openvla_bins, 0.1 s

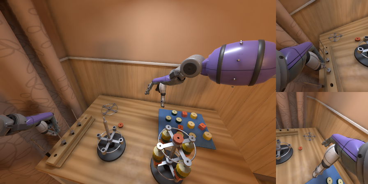R 81 30 500, -22 87 44, -53 -48 70, 96, tips 15 -12 123, 24 104 125, 6 106 125, -10 40 66. L -364 176 447, 16 81 57, 5 57 -82, 0, tips 15 -38 124, 16 -52 126, 6 -44 67, -10 -41 60. Base. Camera 533, 0 -82 -57

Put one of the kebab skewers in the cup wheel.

128 128 128 128 128 128 255 128 128 128 128 128 128 128 128 128 128 128 128 128 127 127 128 128 128 1 128 128 128 128 128 128 128 128 128 128 128 128 128 128 128
